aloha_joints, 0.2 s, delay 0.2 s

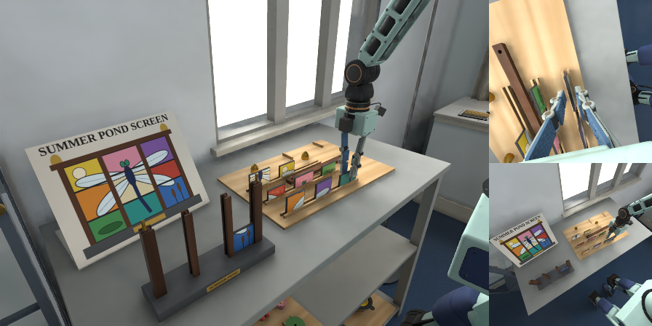R joints 41 39 16 114 -20 30 -90, 424 -203 64, -1 1 -100, -98 18 1, 22. Torso joints 380. Base. Camera 83 585 504, 62 -63 -46, -72 -69 -3
[0.707, 0.687, 0.280, 1.982, -0.353, 0.529, -1.570, 0.16, 0.380, 0.000, 0.000, 0.000]

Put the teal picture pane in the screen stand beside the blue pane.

[0.702, 0.702, 0.272, 1.986, -0.361, 0.502, -1.565, 0.00, 0.380, 0.000, 0.000, 0.000]
